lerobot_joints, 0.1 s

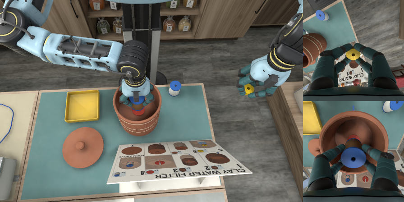R joints 73 24 -82 101 75 -94 -15, 428 -35 249, 0 0 -100, 0 100 0, 36, tips 19 -26 130, 19 26 131, -19 25 131, -19 -25 131. L joints 76 65 -66 107 -93 102 108, 459 301 350, 0 0 -100, 38 93 0, 4, tips 20 8 129, 19 -12 130, -19 -13 130, -19 11 130. Torso joints 864. Base. Camera 686 -19 818, -40 5 -92, 7 100 3
{"right_j1.pos": 72.8, "right_j2.pos": 24.1, "right_j3.pos": -82.1, "right_j4.pos": 101.1, "right_j5.pos": 74.5, "right_j6.pos": -93.7, "right_j7.pos": -14.6, "right_grip.pos": 32, "right_thumb_x.pos": 19.4, "right_thumb_y.pos": -25.5, "right_thumb_z.pos": 130.3, "right_index_x.pos": 18.6, "right_index_y.pos": 26.2, "right_index_z.pos": 130.5, "right_middle_x.pos": -18.6, "right_middle_y.pos": 25.1, "right_middle_z.pos": 130.7, "right_ring_x.pos": -18.6, "right_ring_y.pos": -25.1, "right_ring_z.pos": 130.8, "left_j1.pos": 76.0, "left_j2.pos": 64.5, "left_j3.pos": -66.4, "left_j4.pos": 106.6, "left_j5.pos": -92.7, "left_j6.pos": 101.9, "left_j7.pos": 108.2, "left_grip.pos": 3, "left_thumb_x.pos": 19.9, "left_thumb_y.pos": 8.3, "left_thumb_z.pos": 129.2, "left_index_x.pos": 18.6, "left_index_y.pos": -11.6, "left_index_z.pos": 129.6, "left_middle_x.pos": -18.6, "left_middle_y.pos": -13.0, "left_middle_z.pos": 130.0, "left_ring_x.pos": -18.6, "left_ring_y.pos": 11.3, "left_ring_z.pos": 130.4, "t1.pos": 864.2, "forward.pos": 0.0, "left.pos": 0.0, "turn_left.pos": 0.0}

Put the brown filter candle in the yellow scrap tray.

{"right_j1.pos": 73.5, "right_j2.pos": 24.1, "right_j3.pos": -81.4, "right_j4.pos": 101.3, "right_j5.pos": 75.3, "right_j6.pos": -94.5, "right_j7.pos": -14.5, "right_grip.pos": 19, "right_thumb_x.pos": 18.9, "right_thumb_y.pos": -10.9, "right_thumb_z.pos": 126.4, "right_index_x.pos": 18.6, "right_index_y.pos": 2.7, "right_index_z.pos": 122.5, "right_middle_x.pos": -18.6, "right_middle_y.pos": 1.8, "right_middle_z.pos": 122.7, "right_ring_x.pos": -18.6, "right_ring_y.pos": -2.3, "right_ring_z.pos": 122.9, "left_j1.pos": 76.0, "left_j2.pos": 64.6, "left_j3.pos": -66.4, "left_j4.pos": 106.6, "left_j5.pos": -92.7, "left_j6.pos": 101.9, "left_j7.pos": 108.2, "left_grip.pos": 0, "left_thumb_x.pos": 19.1, "left_thumb_y.pos": 1.1, "left_thumb_z.pos": 126.0, "left_index_x.pos": 18.6, "left_index_y.pos": 0.9, "left_index_z.pos": 124.1, "left_middle_x.pos": -18.6, "left_middle_y.pos": 1.0, "left_middle_z.pos": 123.6, "left_ring_x.pos": -18.6, "left_ring_y.pos": -3.1, "left_ring_z.pos": 123.8, "t1.pos": 864.3, "forward.pos": 0.1, "left.pos": 0.0, "turn_left.pos": 0.0}
